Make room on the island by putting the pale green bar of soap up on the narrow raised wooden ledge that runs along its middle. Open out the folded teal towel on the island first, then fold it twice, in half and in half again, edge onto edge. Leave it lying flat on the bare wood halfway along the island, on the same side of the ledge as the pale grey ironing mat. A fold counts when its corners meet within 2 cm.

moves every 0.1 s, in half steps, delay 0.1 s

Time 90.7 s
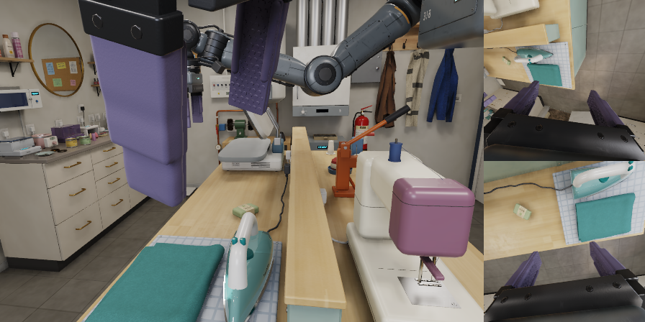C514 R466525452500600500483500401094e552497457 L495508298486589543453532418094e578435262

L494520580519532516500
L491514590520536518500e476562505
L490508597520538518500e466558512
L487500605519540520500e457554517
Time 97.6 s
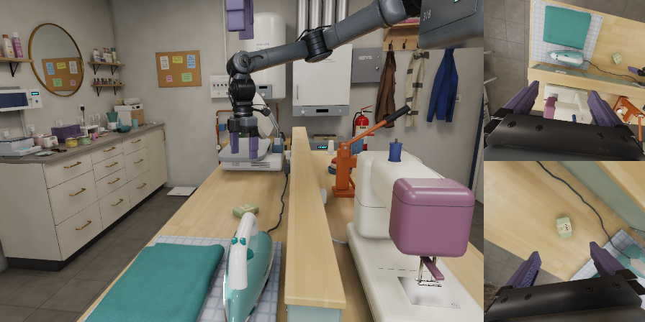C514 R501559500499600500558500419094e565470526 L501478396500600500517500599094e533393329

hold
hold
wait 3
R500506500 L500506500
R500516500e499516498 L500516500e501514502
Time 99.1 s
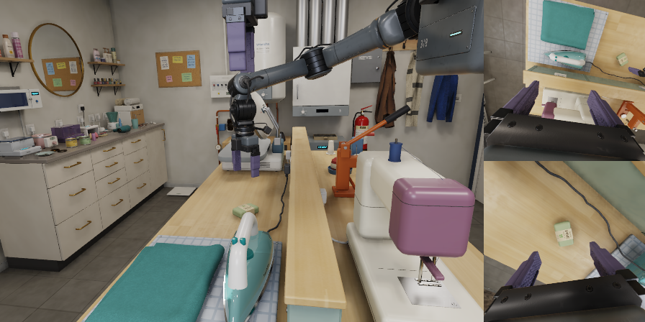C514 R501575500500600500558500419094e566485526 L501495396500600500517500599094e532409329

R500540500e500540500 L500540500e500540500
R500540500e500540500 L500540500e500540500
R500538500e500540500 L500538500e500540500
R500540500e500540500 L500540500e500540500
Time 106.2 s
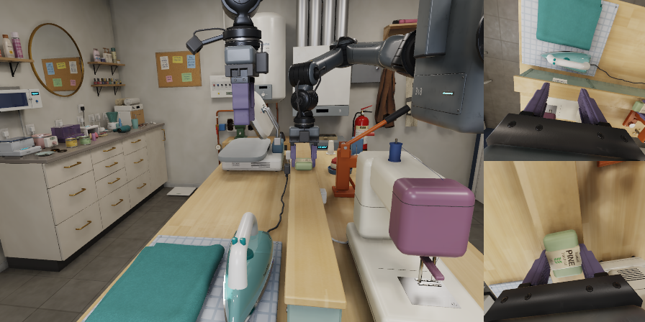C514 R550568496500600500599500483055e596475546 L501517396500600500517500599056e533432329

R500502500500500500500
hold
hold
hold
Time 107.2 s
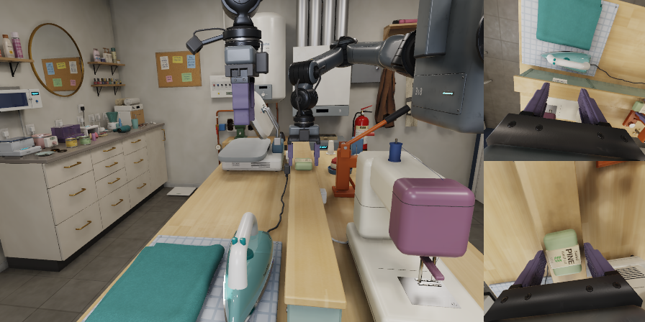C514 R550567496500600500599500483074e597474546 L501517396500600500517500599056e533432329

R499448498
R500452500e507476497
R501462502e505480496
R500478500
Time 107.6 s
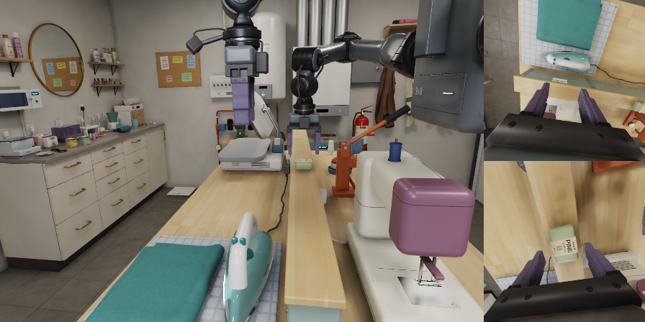C514 R550557496500600500599500483077e599471546 L501517396500600500517500599056e533432329

hold
hold
hold
R487498499500490500500 L491496519
R472496496500478500500 L478494541
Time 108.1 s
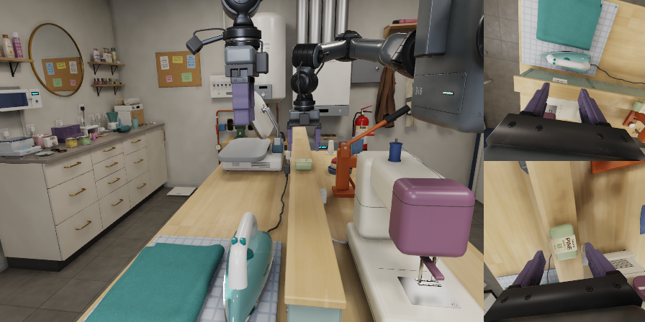C514 R550555496500600500599500484077e598469546 L501517396500600500517500599056e532432331

R459496495500470500500 L467498563
R455496495500466500500 L464510571501500502500
R455494495500464500500 L465536568502500504500
R454494493501464502500 L470562560502500504497
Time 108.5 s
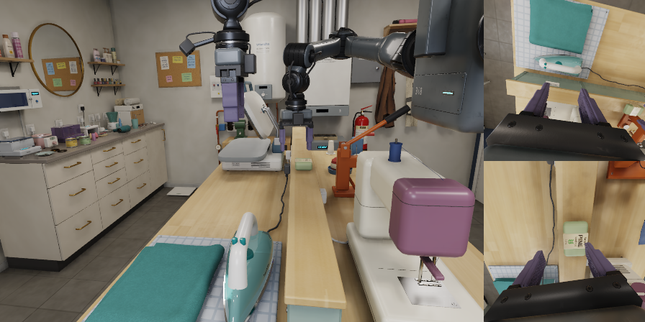C514 R542554495501600500600500504077e592467544 L495518408500600500517500599056e530434343

R454494493501464502500 L475578549500500506500
R452494494500464500500 L478584541500500506500
R452496494500464500500e466484479 L481588538502500506500
R455498495501466502497e467484477 L480588536502500506500
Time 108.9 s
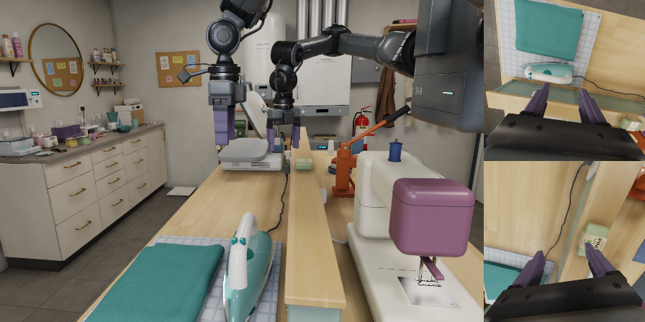C514 R531553494500600500595500532077e584465540 L489533420497600500517501599053e525443355

R455500495501466502500e470488480 L480586536500500506500
R455504495501464502494 L482582535500500506500
R454506493502464504500 L485568528502500506500
R454508493502464504497 L489552520e496528523
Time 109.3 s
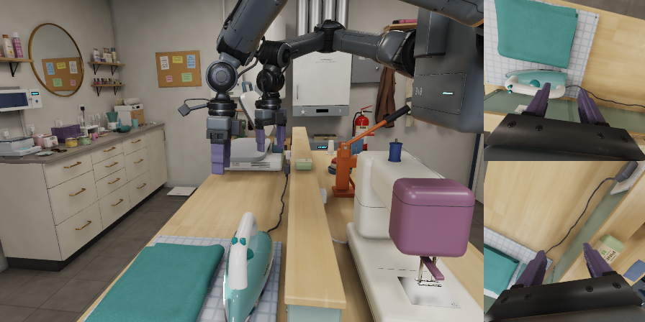C514 R521553493500600501583500556071e577462535 L485552428493600500517501599053e521455365

R452508494502464504500 L493530509e500514515
R453510496502466504497
R455510495502466504500
R454510493502464504497
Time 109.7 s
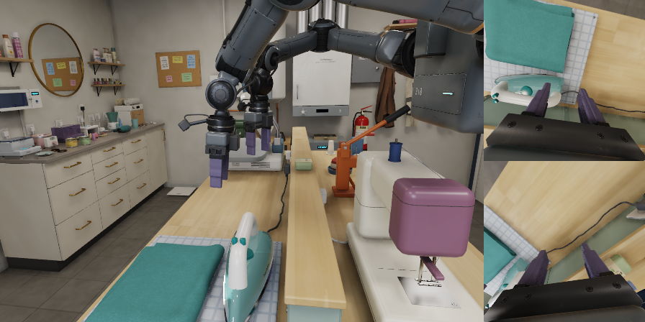C514 R511555491497600501564501577065e570462530 L484559431492600501517500599053e521459369

R452510494504464505500
R454510493504464505496
R455510495502466504500e474496474
R455510495502466504500
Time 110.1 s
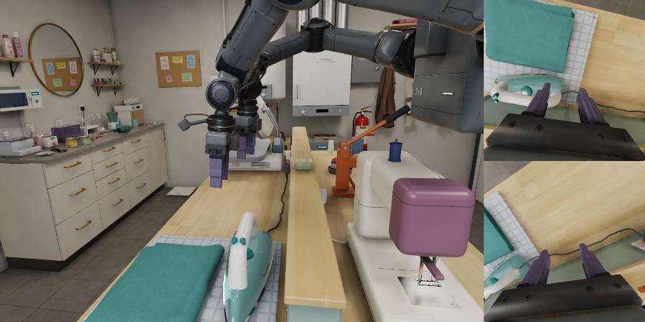C514 R500557490494600502540500592058e563462525 L484559431492600501517500599053e521459368

R461508494502470504500
R470508495501476502500
R484504498501486502500
hold
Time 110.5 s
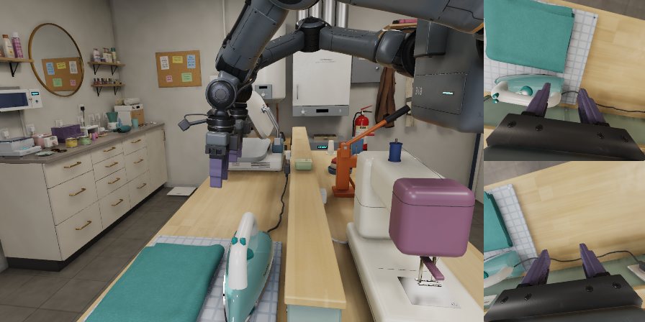C514 R492559489492600501518500598058e558462520 L484559431492600501517500599053e521459368

hold
R498500501 B501501500
B508502500
B521505500
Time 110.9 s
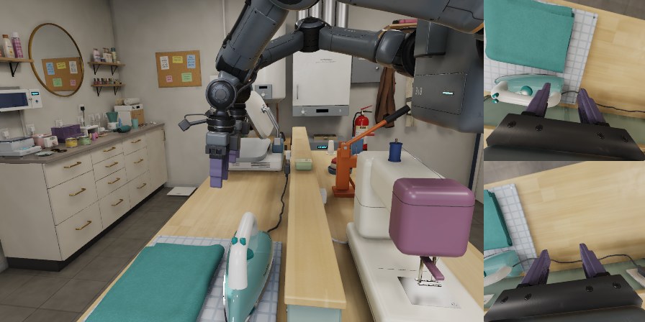C514 R491559489491600502516500599058e558462520 L484559431492600501517500599053e521459368

B536509500
B547513500
R497498499 B553514501
B554514501
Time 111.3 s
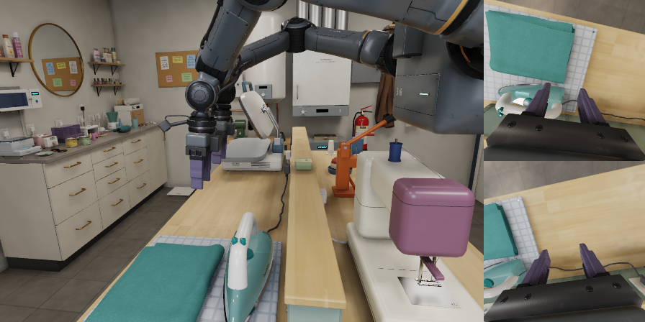C514 R476559488491600502517500599058e544462518 L469559429491600501517500599053e506459367

B550513500
B541511500
B529507500
B514503500
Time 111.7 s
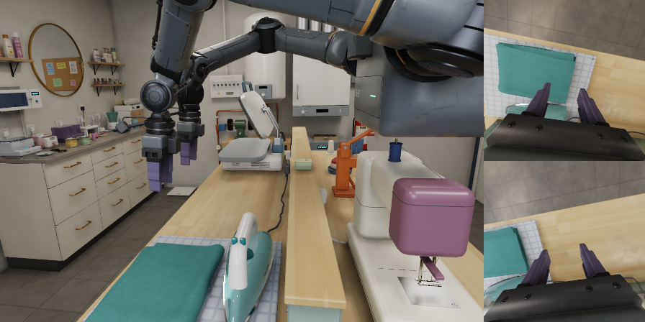C514 R453559486491600501516500599058e521462516 L446559427491600501517500599053e484459365

hold
hold
hold
hold
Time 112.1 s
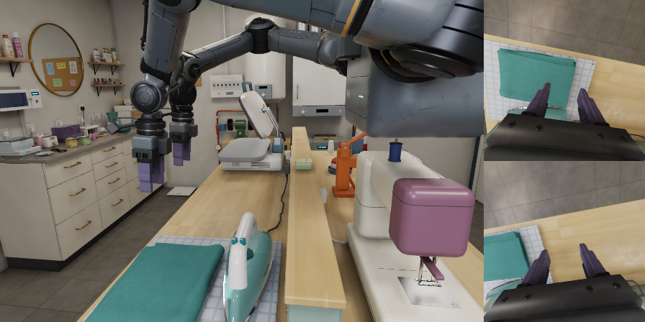C514 R450559485491600502516500599058e517462516 L443559427492600501517500599053e480459365

hold
hold
L499526503499500498500
L497554508498500496500
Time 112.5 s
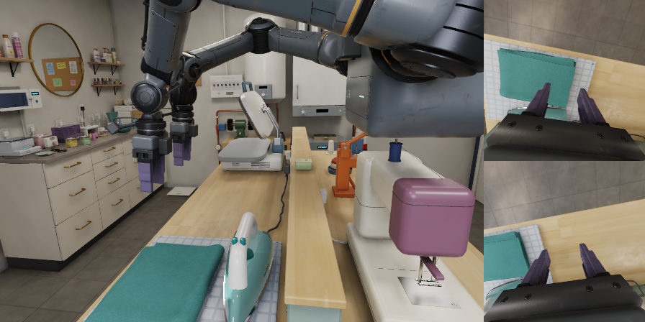C514 R450559485491600502516500599058e517462516 L443560427492600501517500599053e480459365

L496576512500500496500
L495586513500500496500
L495594513500500494500e497588529
L495594515500500494500e501604530
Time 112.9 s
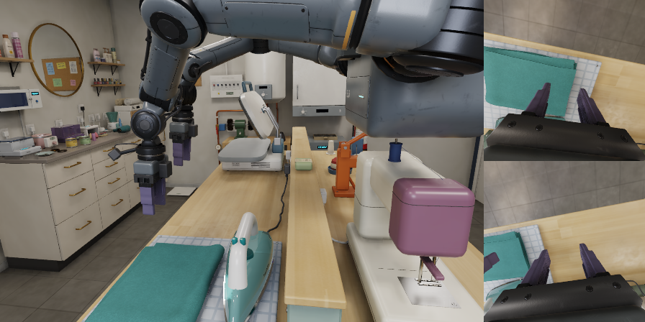C514 R450559485491600502516500599058e517462516 L442577430496600501517500599053e479471370

L495592513498500496500e513600536
L496584510498500496500e524586538
L499568507e521570530
L499552503e517550519
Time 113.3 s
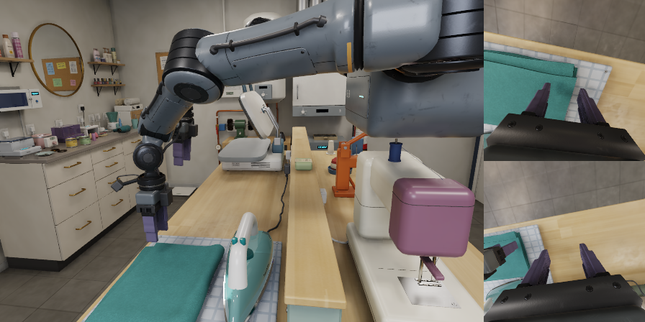C514 R450559486491600502516500599058e517462516 L441596432500600500517500599053e482492379

L498540501
L498530501
L498518501
L500506500500500500497
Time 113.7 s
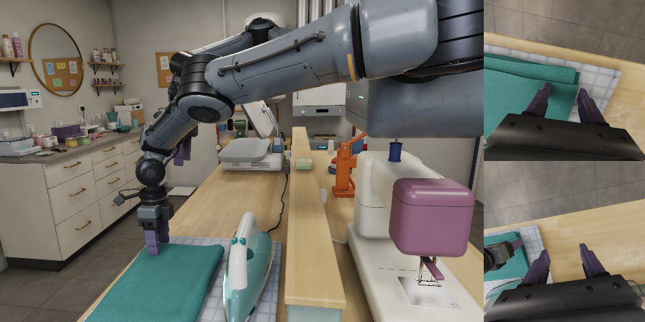C514 R450559485491600502516500599058e517462516 L441605432500600500517500599053e486501382

hold
hold
hold
hold
hold
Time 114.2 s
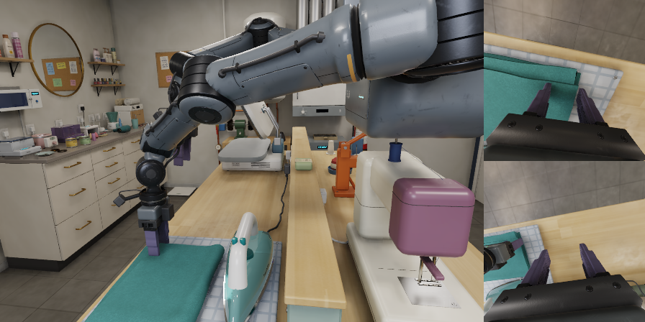C514 R450559485491600502516500599058e517462516 L441605432500600499517501599050e486502383

hold
hold
L500504500
L500504500502500499503
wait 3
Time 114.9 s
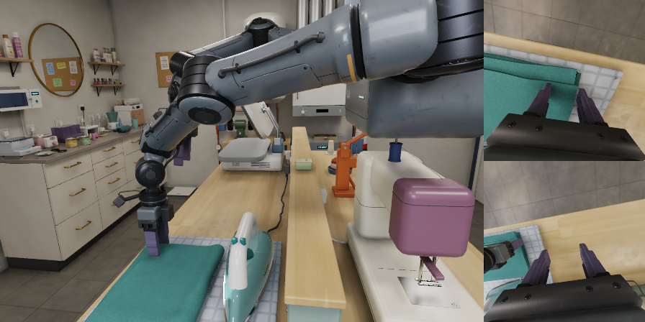C514 R450559485491600502516500599058e517462516 L441605432500600500517500599050e486502382

L500502500
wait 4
L499504498500502500460
L498506496500502500460
L498504490500500500460
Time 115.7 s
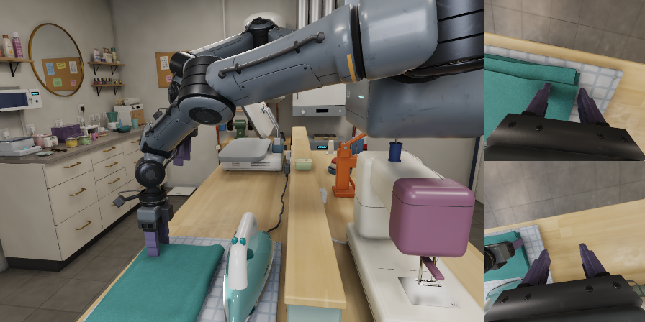C514 R450559485491600502516500599058e517462516 L441605432500600500517500598053e486502383

L498502484
L496502480500500500490
L497504477500500500490
L499504477500500500492
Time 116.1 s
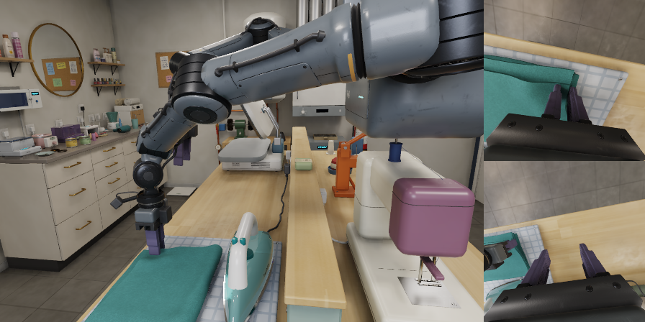C514 R450559486491600502516500599058e517462516 L440605429500600500517500599016e484501380

L498504479500500500490
L499504487500500500466
hold
L503502501
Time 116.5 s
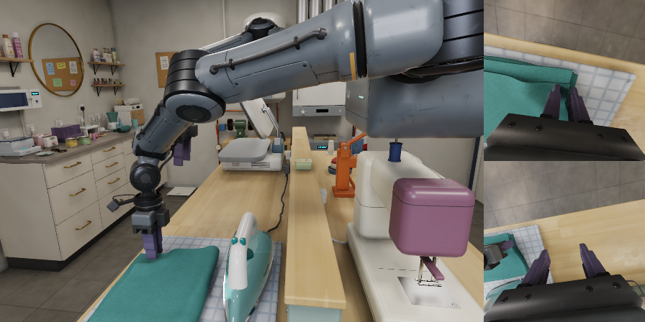C514 R450559485491600501516500599058e517462516 L440605426500600500517500599014e482500376

hold
hold
hold
L502490499
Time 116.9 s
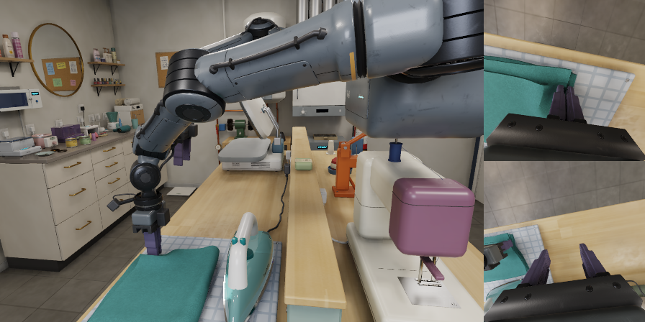C514 R450559485491600502516500599058e517462516 L440605426500600500517500599006e482500376

R501502497 L505474496
R496508484 L509462490506500500500
R492516469499500498500 L515456483513500499500
R484528446498500496500 L521458472522500500500
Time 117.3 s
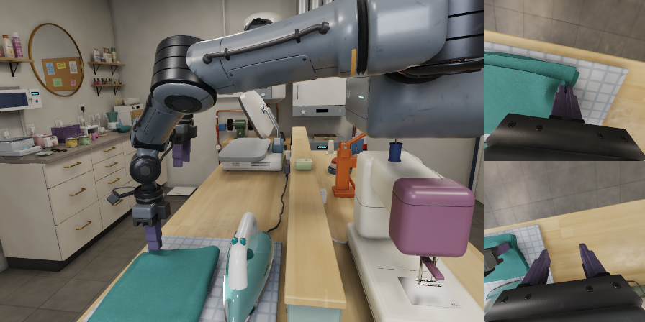C514 R450560483491600501516500599058e516462515 L441599425500600503517497598002e479496370

R479538428500500496500 L530464468530500500500
R478544420500500496500 L535466464532500500500
R476542421498500496500 L535464464532500500500
R478540425498502496500 L534464467534500499500
